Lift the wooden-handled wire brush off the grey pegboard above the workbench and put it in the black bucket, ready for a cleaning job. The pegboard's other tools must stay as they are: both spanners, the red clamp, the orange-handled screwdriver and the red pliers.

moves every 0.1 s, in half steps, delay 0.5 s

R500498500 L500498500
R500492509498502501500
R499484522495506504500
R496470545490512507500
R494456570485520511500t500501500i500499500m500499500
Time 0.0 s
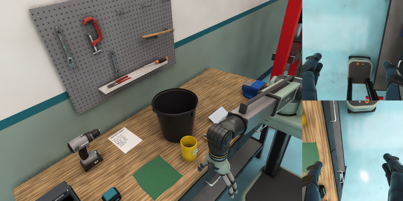C535 R537674357500600500566500425126t500425646i512574647m488574647e556618373 L593670293501600500434501575126t500575645i512426647m488426647e611615308

R489444594480528513500t500503501i500498501m500498501
R485436614477534517500t500506503i500495502m500495502
R483434625473536518500t500503501i500498501m500498501
R481432631471538519500t500508502i500494502m500494502
R480430632471538517500t500500498i500499499m500499499
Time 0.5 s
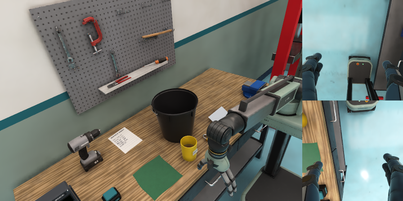C535 R537673360498600498564499423126t500425646i512574647m488574647e557617376 L593670292501600500434501575126t500575645i512426647m488426647e611615308

R477430631471540517500t500501500i500499500m500499500
R477430631471540517500t500507502i500494501m500494501
R479430630471540517500t500502499i500499499m500499499
R481434629471540519500i500500498m500500498
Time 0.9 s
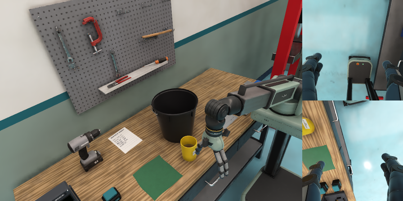C535 R535664375489599487552495415123t500430648i512570648m488570648e561611395 L593670292501600500434501575126t500575645i512426647m488426647e611615308

R481436631473540518500t500498497i500501498m500501498
R483440630473540518500t500501499i500498499m500498499
R487440633473540518500t500503499i500496499m500496499
R488444630471540519500t500504500i500496500m500496500
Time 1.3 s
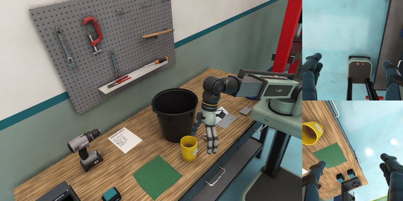C535 R531654394476594475534484407116t500434648i512567648m488567648e566605418 L593670293501600500434501575126t500575645i512426647m488426647e611615308

R489444628471540519500i500495500m500495500
R487446624472540521500t500502500i500495500m500495500
R485448620474540520500t500503500i500495500m500495500
R485450620474540520500t500508500i500495500m500495500
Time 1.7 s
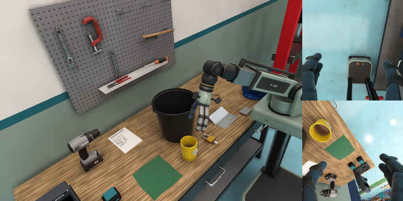C535 R528644414462587468516473405113t500435646i512565647m488565647e572602438 L593670293501600500434501575126t500575645i512426647m488426647e611615308

R485448620474540520500t500504500i500495500m500495500
R489450623474540520500t500496500i500495500m500495500
R491452622473540523500t500498500i500499500m500499500
R493454621473540523500t500508500i500493500m500493500
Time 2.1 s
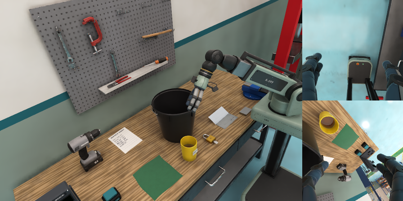C535 R525635433446577465500459409103t500439646i512559647m488559647e579600455 L593670293501600500434501575126t500575645i512426647m488426647e611615308

R494452619473540523500t500507500i500495500m500495500
R494452621475540522500t500505500i500495500m500495500
R494452621474540520500t500502500i500496500m500496500
R495454622473540523500t500502500
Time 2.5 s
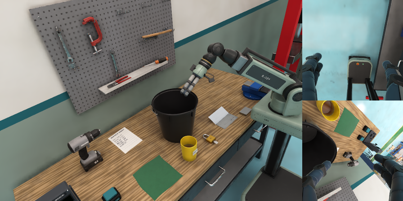C535 R523627452432566468487446417093t500443646i512553647m488553647e585600469 L593670293501600500434501575126t500575645i512426647m488426647e611615308

R498454623473540523500t500503500i500496500m500496500
R501456626473540523500t500504500
R505456625473540523500t500505500
R505456625473538523500
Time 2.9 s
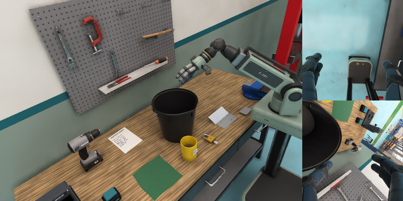C535 R521620470419553475478433429083t500448646i512548647m488548647e590601480 L593670293501600500434501575126t500575645i512426647m488426647e611615308

R503454626471538524500t500501500i500498500m500498500
R503454626472538526500t500505500i500494500m500494500
R503456626472538526500t500502500i500500501m500500501
R502460624472538526500t500505500i500497500m500497500
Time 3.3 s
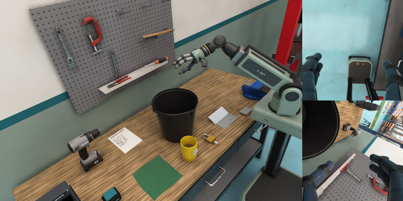C535 R520613489410540486473421445076t500451646i512544647m488544647e594601489 L593670293501600500434501575126t500575645i512426647m488426647e611615308

R504462623472538526500t500499500i500503500m500503500
R505462625473536527500
R506462627473536527500
R504464627474536529500m500501500
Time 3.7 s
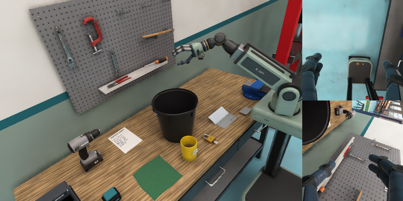C535 R520606509404528499474411463069t500455646i512541647m488541647e597602498 L593670293501600500434501575126t500575645i512426647m488426647e611615308

R506464627474534529500
R507464624475532528500
R508466617477530528500
R507474600480524524500
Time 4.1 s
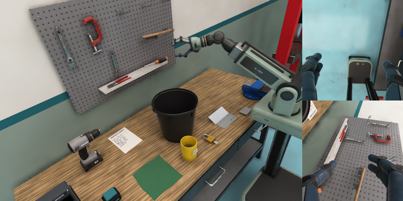C535 R521600528402516515481404482068t500457646i512542647m488542647e597602506 L593670293501600500434501575126t500575645i512426647m488426647e611615308

R505480576485518520500
R502488549490512513500
hold
hold
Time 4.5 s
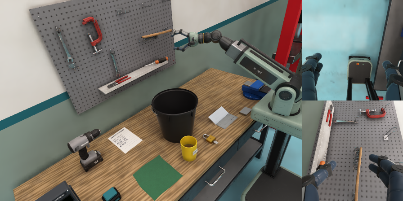C535 R521594548405505530494400498070t500456646i512543647m488543647e596602515 L593670293501600500434501575126t500575645i512426647m488426647e611615308

hold
hold
hold
hold
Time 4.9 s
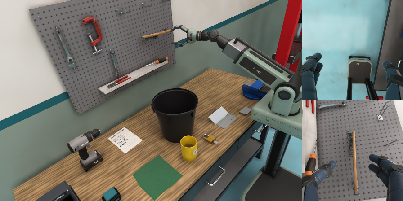C535 R522591561409498540505400507070t500456646i512543647m488543647e594603522 L593670293501600500434501575126t500575645i512426647m488426647e611615308

hold
R501496497
hold
hold
R501496497
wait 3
R497498512500502500500t500501500i500499500
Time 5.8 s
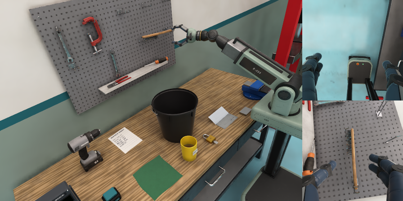C535 R522590563409497542507401508070t500456646i512543647m488543647e594603522 L593670293501600500434501575126t500575645i512426647m488426647e611615308

R492498526t500505500i500496500m500496500
R481498550500508500500t500506499i500495499m500495499
R470498570500514500500t500504500i500496500m500496500
R459498586499520498500t500505500i500495500m500495500
R451498592499522498500t500505500i500490500m500490500
R447498587499520498500t500505500i500495500m500495500
R448498575t500505500i500495500m500495500
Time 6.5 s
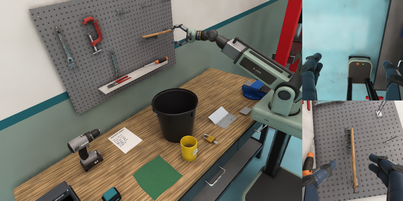C535 R522590564409497542507401508068t500457646i512542647m488542647e593603523 L593670293501600500434501575126t500575645i512426647m488426647e611615308

R452496560500508500500t500505500i500495500m500495500
R460496548t500505500
R467498539t500507498i500495499m500495499
R474498529500502500500t500501500i500499500m500499500
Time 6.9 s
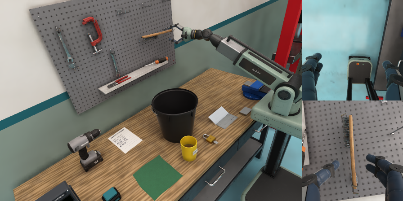C535 R516590576413498550507401508054t500464646i512535647m488535647e586601530 L593670293501600500434501575126t500575645i512426647m488426647e611615308

R482498519t500500501
Rt500499501
hold
R500498500t500506500i500495500m500495500
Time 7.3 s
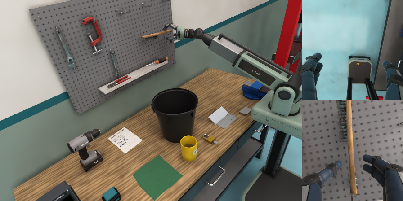C535 R509590587416498555507401508042t500470646i512529647m488529647e577600538 L593670293501600500434501575126t500575645i512426647m488426647e611615308

hold
Rt500506500i500495500m500495500
Rt500506500i500495500m500495500
Rt500506500i500495500m500495500
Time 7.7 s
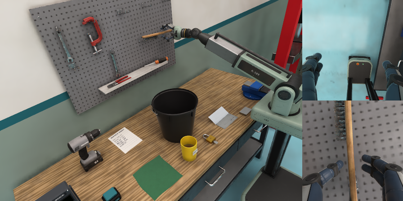C535 R505590591417498555507401508039t500472646i512527646m488527646e573600541 L593670293501600500434501575126t500575645i512426647m488426647e611615308

Rt500506500i500495500m500495500
Rt500506500i500495500m500495500
Rt500501499i500495500m500495500
Ri500495500m500495500
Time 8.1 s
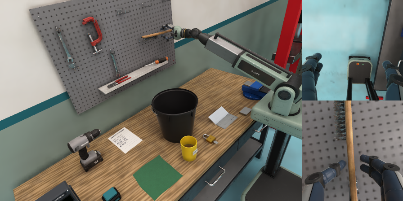C535 R505590591417498555507401508028t500477646i512523646m488523646e573600542 L593670293501600500434501575126t500575645i512426647m488426647e611615308

Ri500495500m500495500
Ri500495500m500495500
Ri500495500m500495500
Rt500500501i500495500m500499500
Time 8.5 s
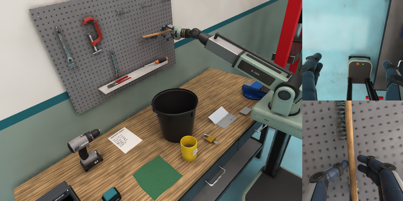C535 R505590591417498555507401508016t500484646i512517646m488517646e573600542 L593670293501600500434501575126t500575645i512426647m488426647e611615308

Rt500508497i500494497m500494497
Rt500518492i500488494m500488494
Rt500525487i500483491m500482491
Rt500523489m500483492
